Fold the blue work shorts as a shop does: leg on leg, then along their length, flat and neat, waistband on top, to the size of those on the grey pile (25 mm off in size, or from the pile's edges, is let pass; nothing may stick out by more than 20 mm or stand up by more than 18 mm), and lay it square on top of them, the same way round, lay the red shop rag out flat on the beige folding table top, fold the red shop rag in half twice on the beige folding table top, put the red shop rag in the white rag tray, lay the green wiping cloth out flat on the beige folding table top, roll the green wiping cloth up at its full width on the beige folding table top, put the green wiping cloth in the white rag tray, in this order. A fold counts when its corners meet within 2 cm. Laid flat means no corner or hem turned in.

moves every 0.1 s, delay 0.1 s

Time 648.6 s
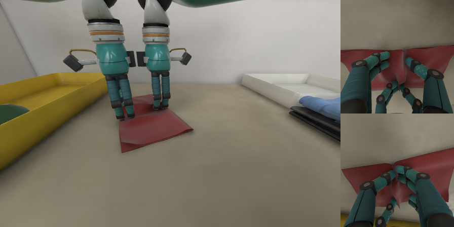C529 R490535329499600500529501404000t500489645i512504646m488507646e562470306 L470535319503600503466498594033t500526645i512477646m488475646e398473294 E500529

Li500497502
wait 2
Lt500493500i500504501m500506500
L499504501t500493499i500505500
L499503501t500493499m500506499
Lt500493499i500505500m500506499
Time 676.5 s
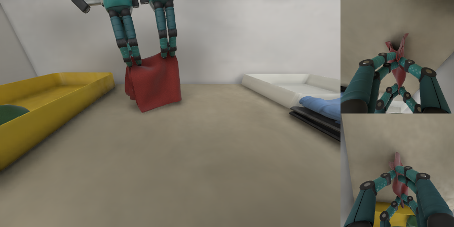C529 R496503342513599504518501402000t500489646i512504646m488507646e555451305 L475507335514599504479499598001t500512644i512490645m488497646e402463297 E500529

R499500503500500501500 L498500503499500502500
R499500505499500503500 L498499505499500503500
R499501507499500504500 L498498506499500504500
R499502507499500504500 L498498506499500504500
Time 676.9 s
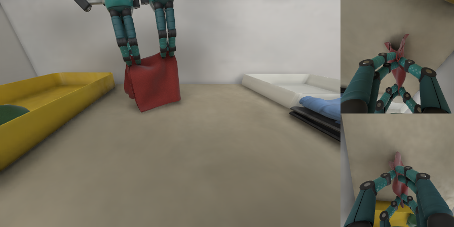C529 R496503343510599503518501402000t500489646i512504646m488507646e555451305 L474507337510599503479499598001t500512644i512490645m488497646e404462298 E500529

R499502507499500504500 L498498506499500504500
R498501507499500504500 L497498507499500504500
R498501506499500504500 L497499507499500504500
R499501505499500503500 L498499505499500503500
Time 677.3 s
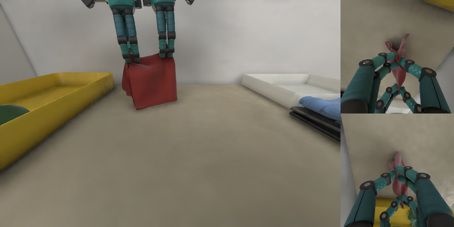C529 R495504346504600501518500402000t500489646i512504646m488507646e555452306 L473506340504600501479500598001t500512644i512490645m488497646e407460299 E500529

R500501504 L499499503500500502500
R500500502500500501500 L500500501500500502500
hold
hold
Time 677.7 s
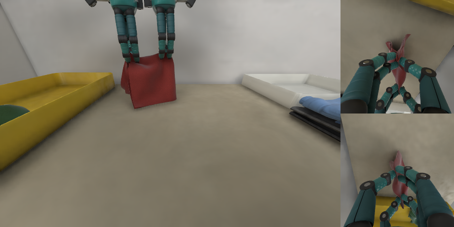C529 R495504348501600500518500402000t500489646i512504646m488507646e555453306 L473506341501600500479500598001t500512644i512490645m488497646e410460300 E500529

hold
hold
hold
hold
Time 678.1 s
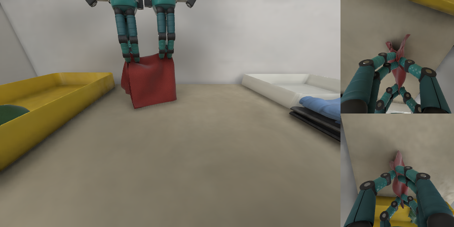C529 R495504348501600500518500402000t500489646i512504646m488507646e555453306 L473506341501600501479500598001t500512644i512490645m488497646e410460300 E500529

hold
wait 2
R500501500 L499502500
R501502499 L500503499
R501504498 L500504498
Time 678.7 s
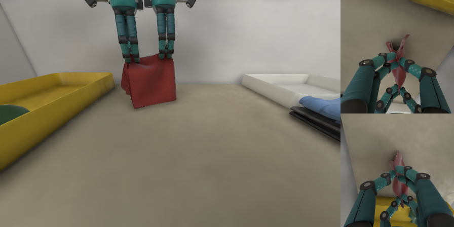C529 R495504348501600500518500402000t500489646i512504646m488507646e555453306 L472506341501600500479500598001t500512644i512490645m488497646e410460300 E500529

R502505498 L500505498
R502506498 L500506498e497499499
R502506498 L500505497500500499500
R502505498 L500504498
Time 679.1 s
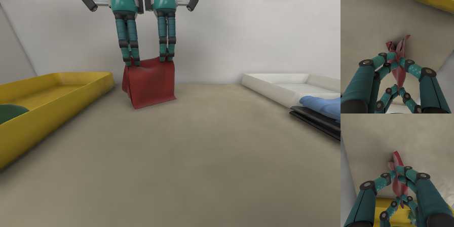C529 R495506347501600500518500402000t500489646i512504646m488507646e556454306 L473508340502600501479500598001t500512644i512490645m488497646e409460300 E500529

R502502499 L499503499
R501501499 L500502499
hold
hold
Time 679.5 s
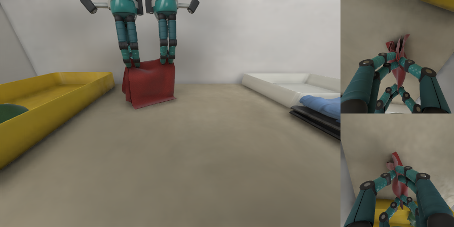C529 R495507346501600500518500402000t500489646i512504646m488507646e558455306 L473509339502600501479500598001t500512644i512490645m488497646e408460300 E500529

hold
hold
hold
R501500499 L500500498
R501500496 L501500495
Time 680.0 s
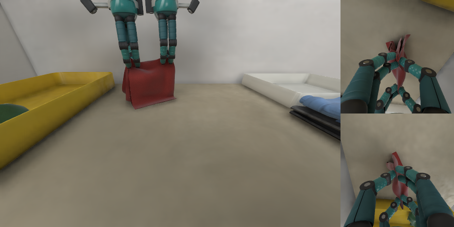C529 R495507346501600500518500402000t500489646i512504646m488507646e558455306 L473509339502600501479500598001t500512644i512490645m488497646e408460300 E500529

R502500494e506496499 L501501494500500501500
R502500493 L502501493
R502500493 L503502493
R502502492 L502503493
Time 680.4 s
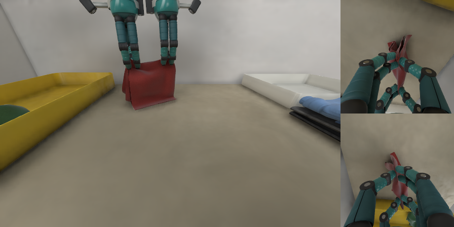C529 R496508344501600501518500402000t500489646i512504646m488507646e560455306 L474509337502600501479500598001t500512644i512490645m488497646e408460299 E500529

R502501494 L502502494
R502502495 L501503495
R501505496 L501505496499500501500
R501506497 L501506497
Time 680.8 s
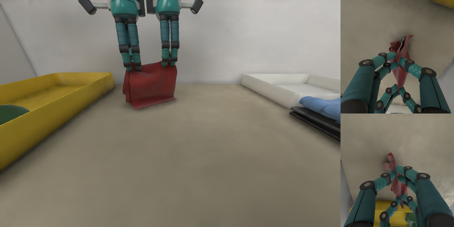C529 R497509341501600501518500402000t500489646i512504646m488507646e562455306 L474511334502600501479500598001t500512644i512490645m488497646e407461299 E500529

R501506498 L501506498
R501504499 L500505498
R500502499
hold
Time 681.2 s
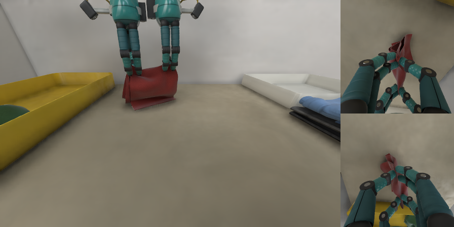C529 R497511340501600500518500402000t500489646i512504646m488507646e563457306 L475513333501600500479500598001t500512644i512490645m488497646e408462299 E500529

hold
hold
hold
R500499501 L500499501
R500494504 L499495503
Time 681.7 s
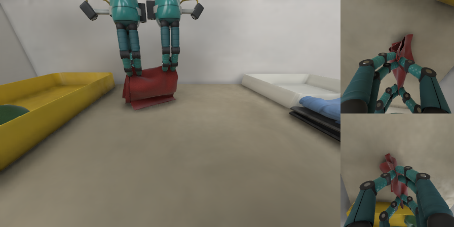C529 R497511340501600500518500402000t500489646i512504646m488507646e563457306 L475513333501600500479500598001t500512644i512490645m488497646e408462299 E500529

R499488507 L498489506
R499482507 L497483507501500499500
R499480505500501500500 L497480505
R500480501500502501500 L498480502500501500500
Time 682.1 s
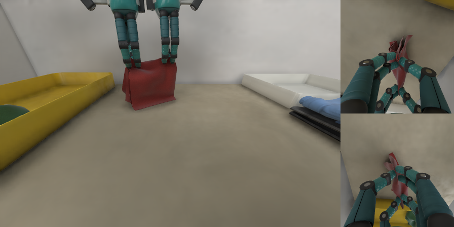C529 R497505342501600500518500402000t500489646i512504646m488507646e561455306 L474507336502600501479500598001t500512644i512490645m488497646e408460299 E500529

R502482496500503501500 L501483497500503501500
R505485486500504500500 L504485488500504501500
R507487476500505500500e518491497 L506487480499505501500
R508490471499506501500 L506490476499506501500
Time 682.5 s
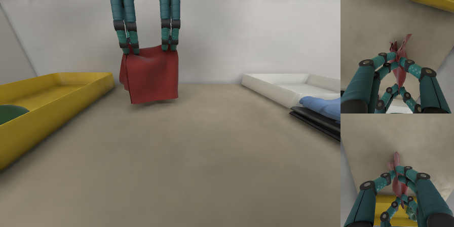C529 R498498338501600500512500401000t500489646i512504646m488507646e562451305 L475500332501600501483500599001t500512644i512490645m488497646e408457299 E500529

R509494471499505501500 L507494475500505501500
R508498472499504501500 L506497477500504501500
R507500473499504500500 L506499478500504500500
R507501474499504500500 L506500478499503500500e499496499
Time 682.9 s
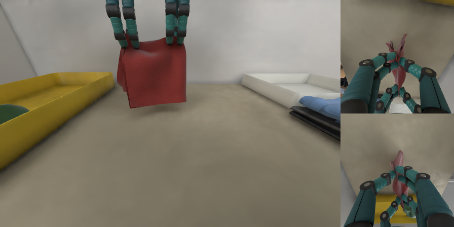C529 R501496326499600500505500400000t500489646i512504646m488507646e571449304 L478497322500600501491499600001t500512644i512490645m488497646e408455299 E500529

R507501474500503500500 L505500477499503500500
R507500473500503500500 L506500477500503500500
R506500473499503500500e510496497 L506501477500503500500
R506500474499503500500 L505501476499503500500
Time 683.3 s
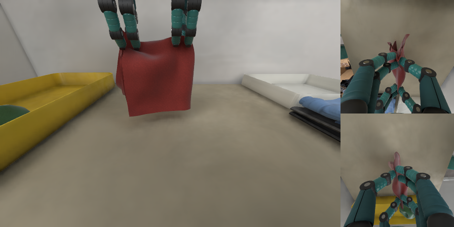C529 R504496314499600501500501400000t500489646i512504646m488507646e577449303 L481498312500600501496499600001t500512644i512490645m488497646e408454299 E500529

R506500473499503500500 L505500475499503500500
R506498473500503500500 L505499475500504500500
R507500474500503500500 L505502475500504501500e504496501
R506500475499503500500 L505501476499503501500
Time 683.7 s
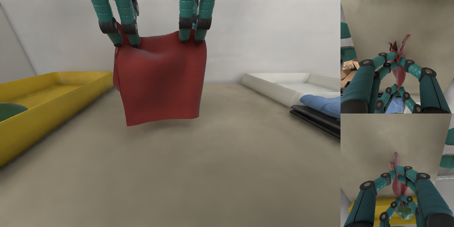C529 R506494305499600501495501400000t500489646i512504646m488507646e580445304 L482495303501600501501499600001t500512644i512490645m488497646e408452303 E500529

R506500477499503500500 L505501479499502500500
R504501482499502500500 L504501483500502500500
R503500487 L503500487500502500500
R502500493500501500500 L501500493
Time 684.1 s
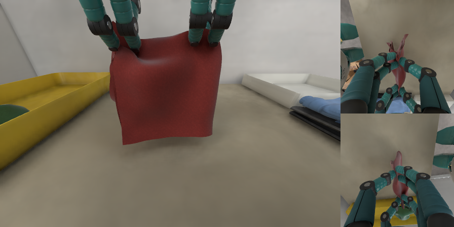C529 R509496293499600500492500400000t500489646i512504646m488507646e583446300 L485497292500600501504499600001t500512644i512490645m488497646e412453300 E500529

hold
R500500500
hold
hold
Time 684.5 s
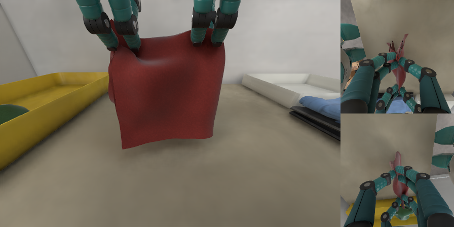C529 R509496292499600500491500400000t500489646i512504646m488507646e583446300 L485497291500600500505500600001t500512644i512490645m488497646e412453301 E500529

hold
B498500500
B490500500
B477500500
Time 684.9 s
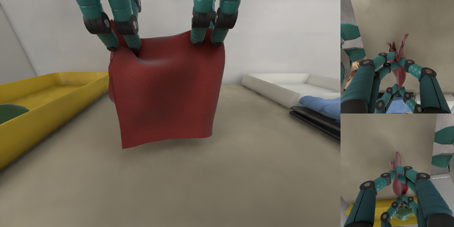C529 R509496292499600500491500400000t500489646i512504646m488507646e583446300 L485498291500600500505500600001t500512644i512490645m488497646e412453300 E500529

B463500500
B452500500
B444500500
B440500499
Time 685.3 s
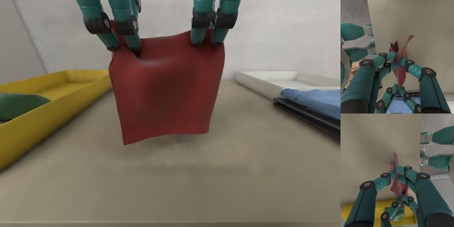C529 R507498289499600500491500400000t500489646i512504646m488507646e581448301 L483500288500600500504500600001t500512644i512490645m488497646e410455300 E500529

B440500499
B443500500
B449500500
B458500500
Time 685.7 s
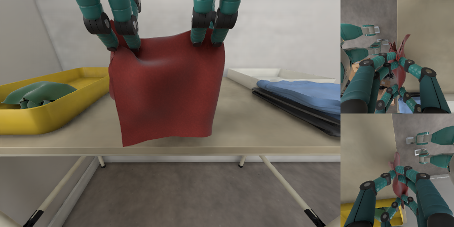C528 R510495286499600500491500400000t500489646i512504646m488507646e584445297 L487497285500600501505499600001t500512644i512490645m488497646e413452298 E500529

B470500500
B483500500
hold
hold
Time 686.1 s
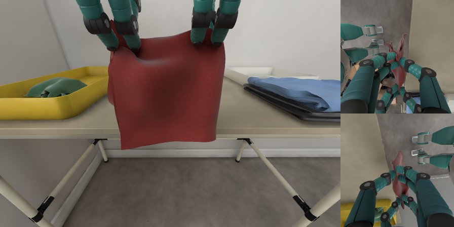C528 R510496291499600501491500400000t500489646i512504646m488507646e584445300 L486497290500600501505499600001t500512644i512490645m488497646e413453301 E500529

hold
hold
hold
hold
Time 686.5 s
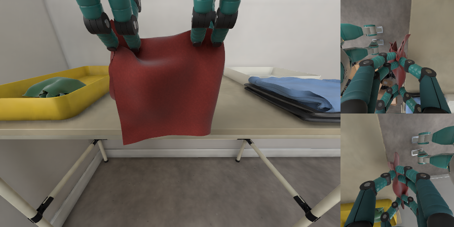C529 R513498292499600500490500400000t500489646i512504646m488507646e587447299 L489499291500600500505500600001t500512644i512490645m488497646e416455301 E500529

hold
hold
L500500500
hold
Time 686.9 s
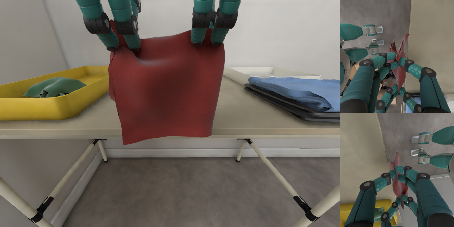C529 R513498292499600500490500400000t500489646i512504646m488507646e587447299 L489499291500600500505500600001t500512644i512490645m488497646e416455301 E500529

hold
hold
hold
hold
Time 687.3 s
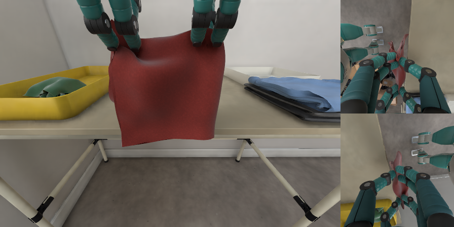C529 R513498292499600500490500400000t500489646i512504646m488507646e587447300 L489499291500600500505500600001t500512644i512490645m488497646e416455301 E500529

hold
hold
hold
hold
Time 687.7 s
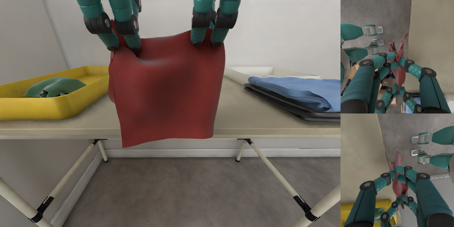C529 R513498292499600500490500400000t500489646i512504646m488507646e587447300 L489499291500600500505500600001t500512644i512490645m488497646e416455301 E500529

hold
hold
hold
hold
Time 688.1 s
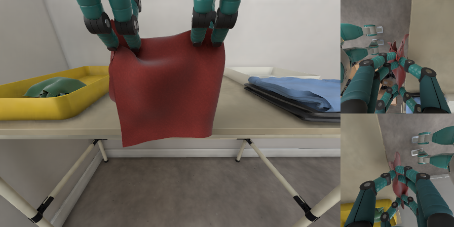C529 R513498292499600500490500400000t500489646i512504646m488507646e587447300 L489499291500600500505500600001t500512644i512490645m488497646e416455301 E500529

hold
hold
hold
hold
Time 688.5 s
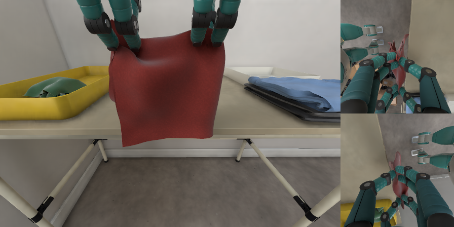C529 R513498292499600500490500400000t500489646i512504646m488507646e587447300 L489499291500600500505500600001t500512644i512490645m488497646e416455301 E500529

hold
hold
hold
hold
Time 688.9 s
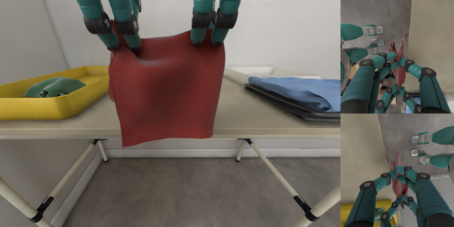C529 R513498292499600500490500400000t500489646i512504646m488507646e587447300 L489499291500600500505500600001t500512644i512490645m488497646e416455301 E500529

hold
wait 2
R500503500 L500504499
R500507499 L500508499
R500512498 L500511498
